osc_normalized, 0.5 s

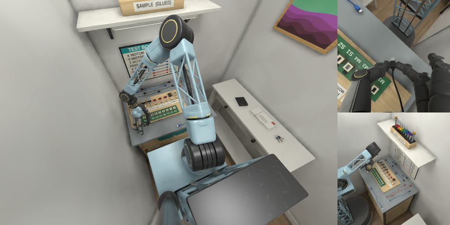R 458 188 85, -44 -22 -87, -62 78 11, 10, tips 0 -20 175, 30 97 176, 0 13 178, -30 94 176. Base. Camera 4 177 899, 50 -20 -84, -37 -93 0

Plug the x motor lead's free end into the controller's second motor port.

[0.108, -0.138, 0.125, 0.371, -0.211, 0.207, 1.00, 0.000, 0.052, -0.020, 0.000, 0.000, 0.000, 0.000, -0.077, -0.038, 0.000, 0.000, 0.000, 0.000, 0.000, 0.000]
